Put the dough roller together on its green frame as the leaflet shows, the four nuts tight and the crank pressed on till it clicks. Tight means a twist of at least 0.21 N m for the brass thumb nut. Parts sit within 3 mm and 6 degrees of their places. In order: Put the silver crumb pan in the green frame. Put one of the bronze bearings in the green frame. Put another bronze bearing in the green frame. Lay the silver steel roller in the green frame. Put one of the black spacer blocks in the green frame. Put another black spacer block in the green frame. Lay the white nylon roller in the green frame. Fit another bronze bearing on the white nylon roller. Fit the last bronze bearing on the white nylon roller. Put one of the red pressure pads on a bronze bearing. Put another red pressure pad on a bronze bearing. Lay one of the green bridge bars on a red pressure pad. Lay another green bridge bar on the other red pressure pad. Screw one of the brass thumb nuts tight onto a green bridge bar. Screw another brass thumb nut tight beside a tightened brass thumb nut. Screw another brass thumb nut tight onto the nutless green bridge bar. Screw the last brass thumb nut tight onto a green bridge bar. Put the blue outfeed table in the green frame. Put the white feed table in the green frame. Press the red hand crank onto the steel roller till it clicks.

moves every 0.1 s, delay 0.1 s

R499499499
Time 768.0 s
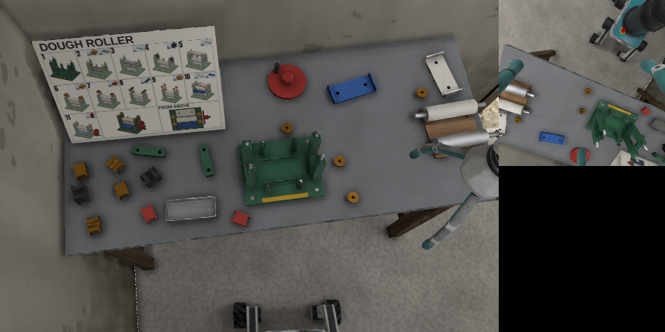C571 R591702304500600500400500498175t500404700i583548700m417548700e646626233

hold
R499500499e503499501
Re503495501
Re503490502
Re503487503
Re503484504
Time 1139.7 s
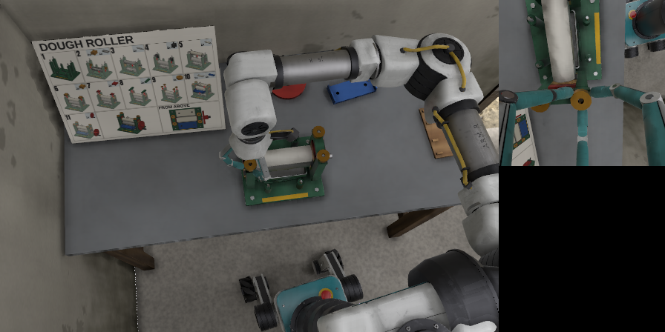C571 R503750335500600500476500403029t500479697i517510698m482511699e587687361

R499500499500424500500m502500499
R500500498500424500500
R500500498500424500500
R500499498500424500500
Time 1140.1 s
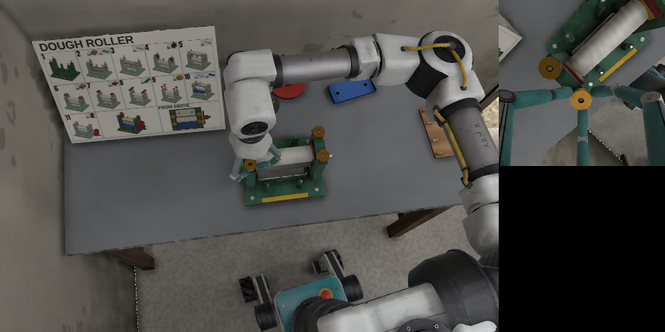C571 R503750335500600500561500421028t500479696i517510698m484511698e587685361

R499498498500424500500
R499499498500424500500t500502500
R499499498500424500500
R499499498500424500500
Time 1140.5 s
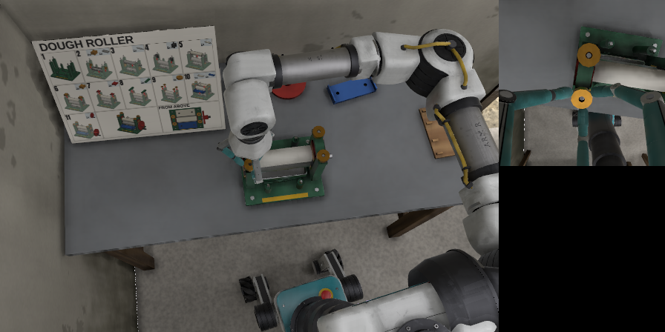C571 R503750335500600500600500510028t500480697i518511698m484511698e587684361

R499498499500424500500
R499498499500424500500
R499498499500424500500
R499499499500424500500
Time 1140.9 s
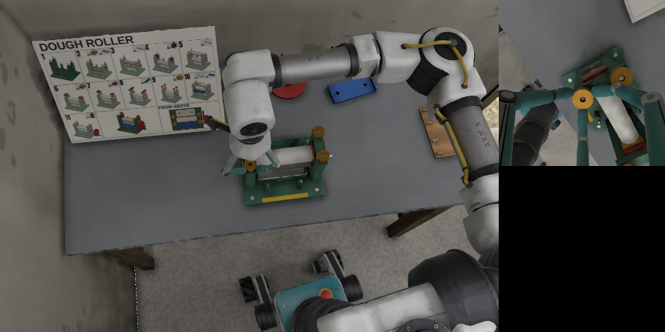C571 R503750336500600500563500577028t500480697i518511698m484511698e587683361

R499499499500424500500
R499499499500424500500
R500499499500425500500t500501500
R500499499500425499500
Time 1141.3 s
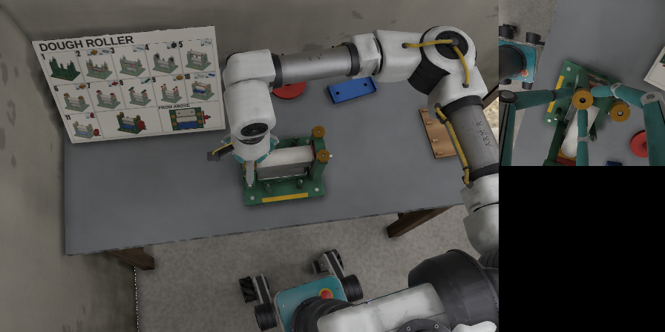C571 R502750336500600500479500598028t500481697i518511698m483512698e587682361

R500499499500424499500m501500500
R499499499500424499500t500501500
R499499499499424500500
R500499498499428500500
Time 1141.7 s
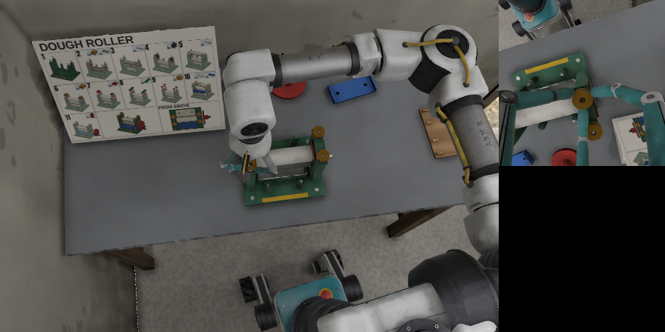C571 R502750336500600500410500544028t500481697i518510698m483512699e587681361

R500499499500449500500
R499499498500473500500
hold
Rm502499499
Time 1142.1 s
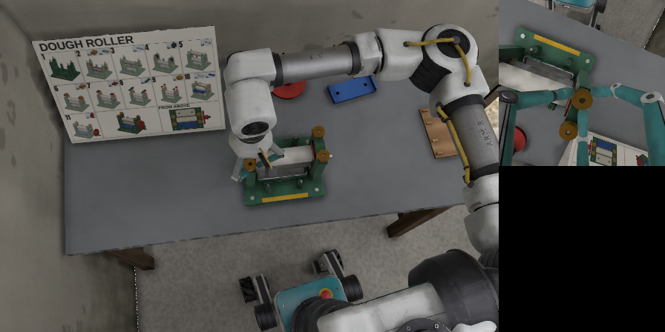C571 R502750335500600500400500501028t500481697i518510698m483512699e587681361

hold
Rm503499499
Rt500494503i499499502m498499501
hold
R499499499500501500500i498499501
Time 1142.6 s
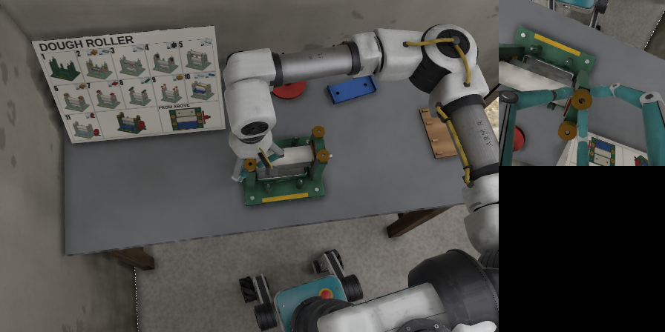C571 R502750335500600500400500501031t500476699i517510700m481512699e587681361

R499499500500502500500t500506498i492496497m508495497
R500499500501515500500t500522493i475486489m526485490
R500500499501538500500t500533487i461478479m540477480
R500499499501560500500t500532486i457476475m542474476
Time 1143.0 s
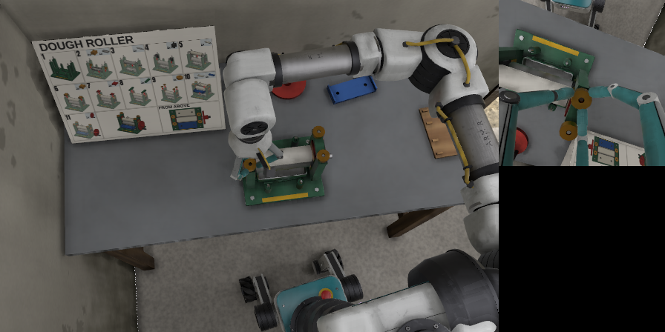C571 R502750336500600500402500518022t500483697i515508699m486511698e587681361

R500499499500571500500t500530488i458477477m539474478
R500498499500575500500t500529488m537473478
R500498499500576500500m537473479
R500498499500576500500t500528489i459477478m536473479
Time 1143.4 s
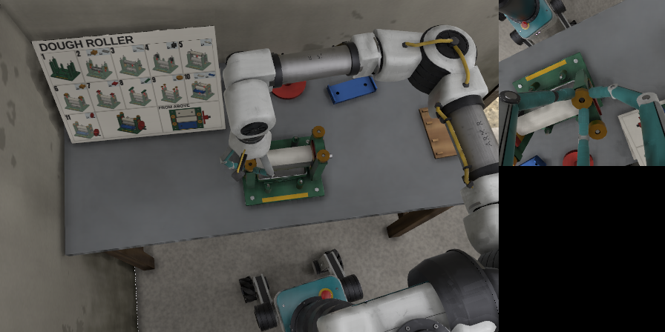C571 R502750336500600500449500586022t500483697i515508698m487511698e587682361

R500498498500576500500
R499498498500576500500
R499498498500576500500
R499498498501576500500i459478478m535473480
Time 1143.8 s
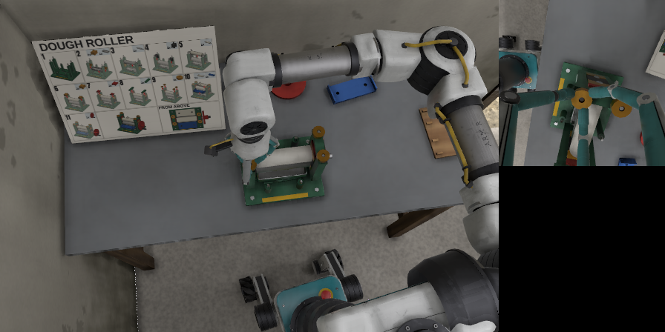C571 R502750336500600500536500593022t500483697i515508698m486511698e587682361

R499498498501576500500
R499499498501576500500
R499499498500576500500
R499499498500576501500t500527489i461478479
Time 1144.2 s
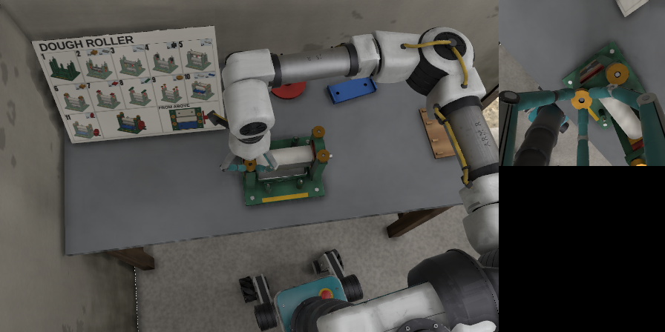C571 R502750336500600501595499530022t500483697i514509698m486510698e587683361

R499499498500576501500
R499499498501576500500
R499499498500576500500
R499500498500576500500t500528489i460478478m536473479
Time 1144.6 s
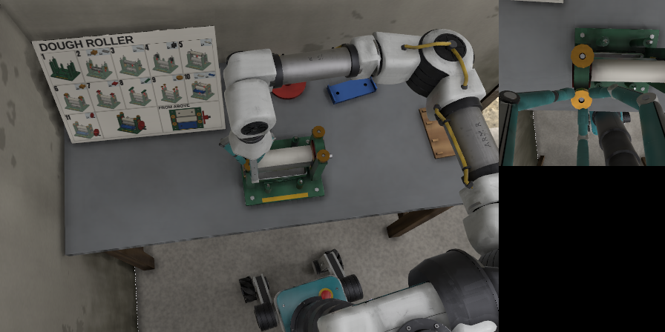C571 R503750336500600500583500444022t500483697i515508698m486510698e587685361

R499500498500576500500
R499500498501576500500
R499500499501576500500
R499500499501576500500
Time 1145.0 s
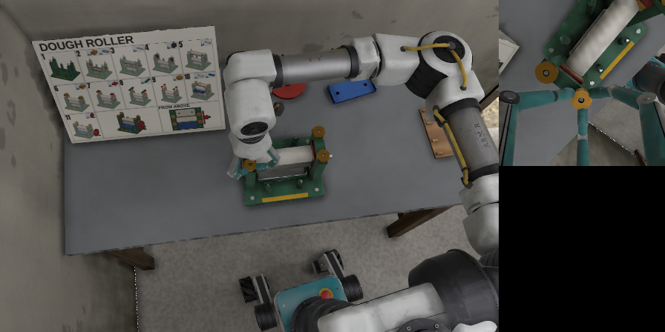C571 R502750335500600500507500400022t500482697i514508698m486510698e587686361

R499500499500576500500t500529488i459478477m537472478
R499500499500576500500
R499499499500576500500
R499499499500562500500
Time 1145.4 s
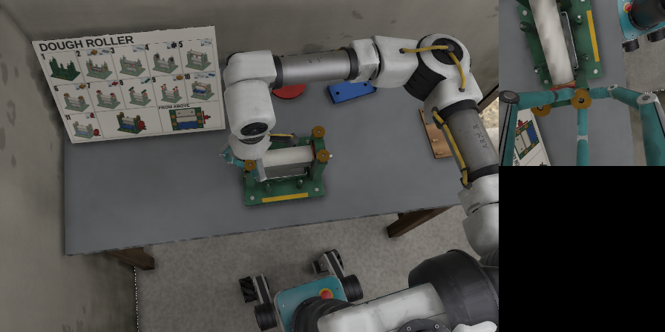C571 R502750335500600500426500432022t500482697i514509698m485509698e587688360

R499499499500538500500t500530488i459476477m539472477
R499499499500517500500
hold
hold
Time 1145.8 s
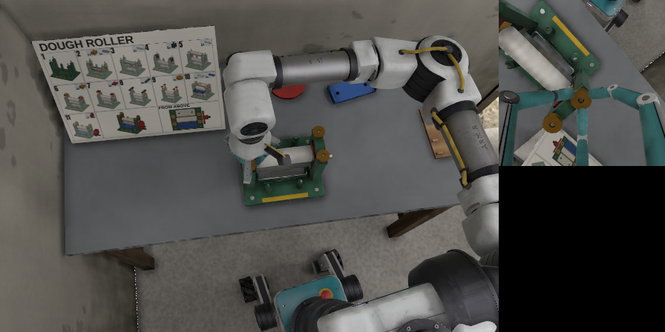C571 R502750335500600500408500461021t500482697i514508698m485509698e587689360

hold
Rt500523492i469482485m530478485
R500499499500495500500t500508498i489494496m511492496
R500499498500474500500t500499500i501500500m499500500
R500499498500450499500t500499500i501501500m499501500
R500500499500433499500t500498500i501500500m499501500
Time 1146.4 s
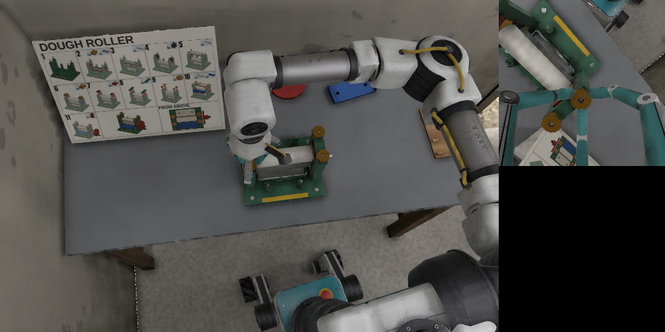C571 R502750335500600500416500446025t500480698i515510698m483510699e587688360

R499500499500426500500t500498500i502500500m500501500
R499500499500425500500
R499499499500424500500
R499499499500424500500t500501500
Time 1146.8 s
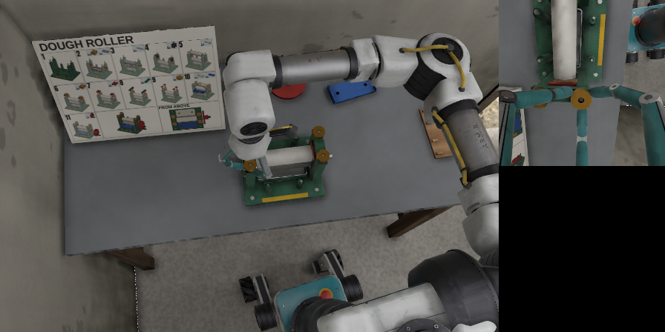C571 R502751335501600500486500401029t500478698i517510699m482511699e587686361

R499498499500424500500t500502500
R499499499500424500500
R500499499500424500500
R500499498500424500500
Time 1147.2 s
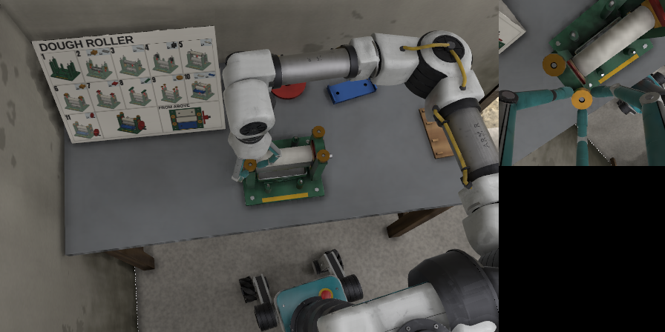C571 R502750336501600500569500427028t500480698i518511699m482511699e587685361

R500499498500424500500
R500499498500424500500t500501499
R499499499500424500500
R499499499500424500500
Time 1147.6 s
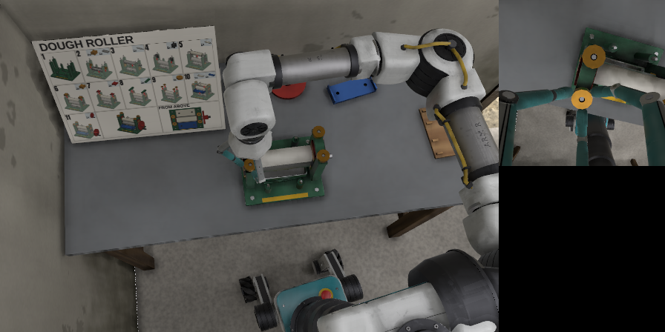C571 R503750336500600501600500509029t500480697i518511699m482511699e587683361

R499499498500424500500
R500499498500424500500
R500499498500425500500
R500499499500425499500i499498499
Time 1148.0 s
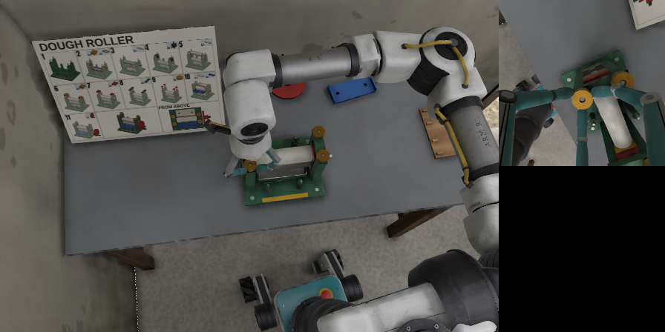C571 R502750336500600500555500584028t500480697i518511699m482511699e587682361

R499499499500424499500i499499499
R499499499500424499500
R499499499500424500500i498499500
R500499499499424500500i499499500
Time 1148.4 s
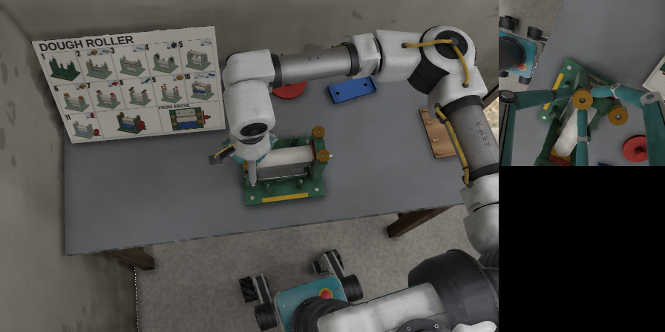C571 R502750336500600500469500595028t500480697i517510698m482511699e587682361

R500499499499424500500
R500499498500424499500
R499499498500428500500
R499499498500449500500
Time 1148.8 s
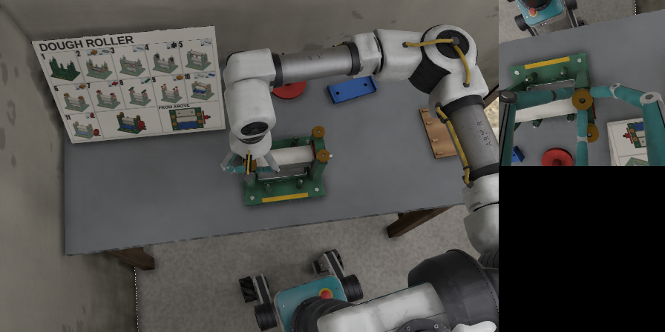C571 R502750336500600500406500535028t500480697i517510698m482511699e587681361

R499499499500473500500m501500499
hold
R499499499
hold
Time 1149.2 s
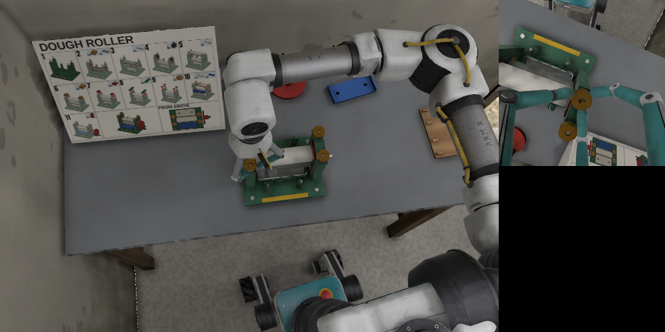C571 R502750336500600500400500502028t500480697i517510698m482511698e587681361

hold
Rt500498503i503501502m501499502
R500499499500501500500
R500499499500502500500t500500502i502501501m502498501
R499499499500506500500t500504500m503498500
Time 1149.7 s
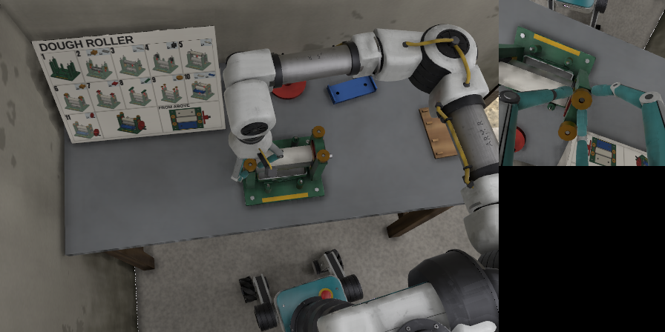C571 R502750336500600500400500503030t500479700i520511700m483510700e587681361

R499500499500526500500t500512496i483491494m516490494
R499500499500550500500t500523491i468482486m531482485
R499500499500567500500t500522491
R500499499500573500500t500517494i478488491m522484490
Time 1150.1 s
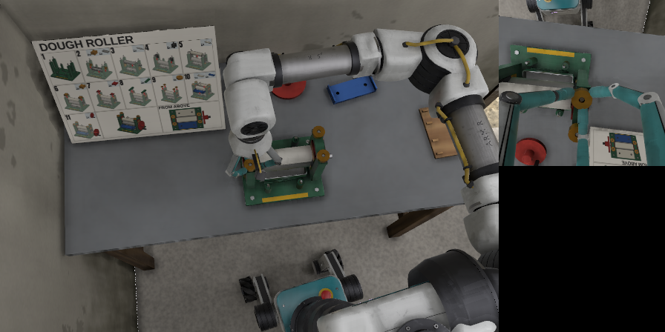C571 R502751336500600500412500547022t500483698i516509698m487511699e587681361

R500499498501575500500t500516495i479488492m519483491
R500499498501576500500t500518494i475487490m522481489
R499499499500576500500t500521492i472485488m525479487
R499499499500576500500t500523491i469483486m528478485
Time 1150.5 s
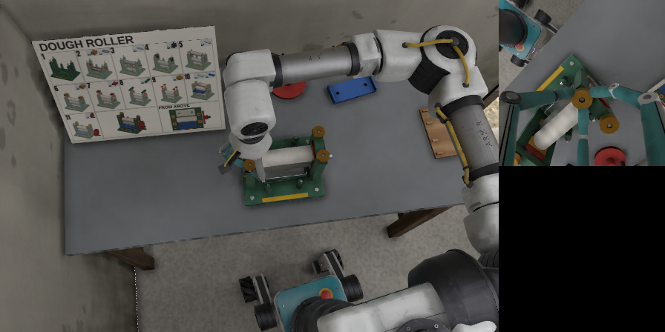C571 R502751336500600500482500598022t500483698i516509698m486510699e587682361

R499499499500576500500i470483487
R499499498501576500500
R499499498501576500500i470483486m528478485
R499499498500576500500
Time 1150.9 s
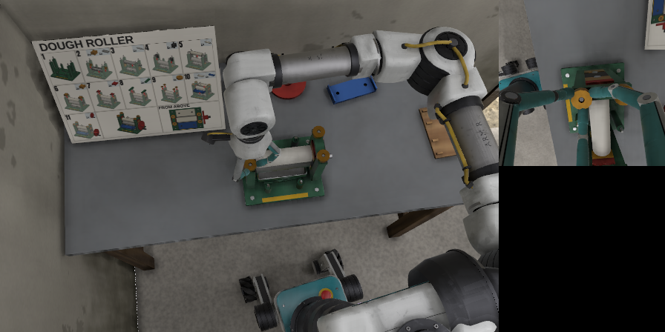C571 R503751336500600501565500576022t500482698i515509698m486510699e587683361

R499499498500576500500
R499499499500576500500t500524491m528477485
R499499498501576500500
R499499498501576500500
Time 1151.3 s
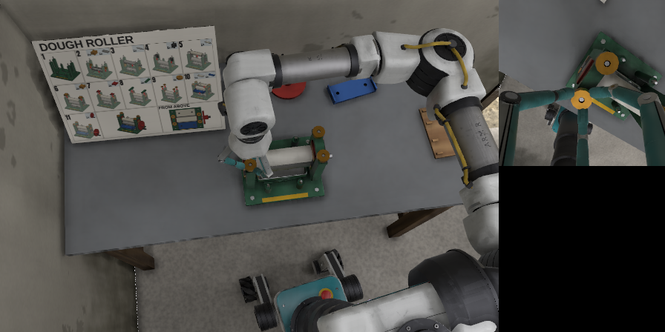C571 R503751336500600500600500496022t500482698i515509698m486510699e587684361

R499499498501576500500
R499499499500576500500i470482486m528476485
R499499499500576500500
R499499499500576500500
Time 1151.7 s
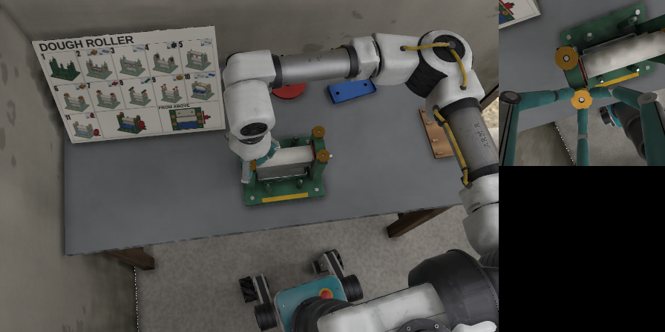C571 R503751336500600500559500419022t500482698i515509698m486509699e587685361

R499499499501576500500
R499499499501576500500
R499499499501576500500t500523491i471482486m527475485
R500499499500576500500
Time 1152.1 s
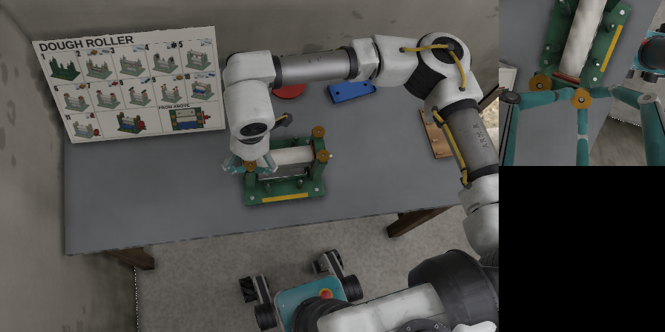C571 R502751335501600500473500404022t500482698i515509698m486509699e587687360

R500499499500576500500
R501499500500572500500t500526490i470481485m529475484
R501498500501551500500i470480485m530475483
R501498499500527500500t500527490i469480485
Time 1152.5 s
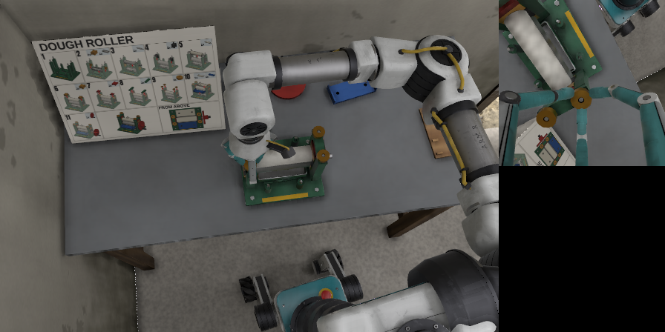C571 R502751336500600500410500457022t500482698i515509698m485508699e587689360

Rt500526490m530474483
hold
hold
Ri470480485
Rt500513496i485489494m516487493
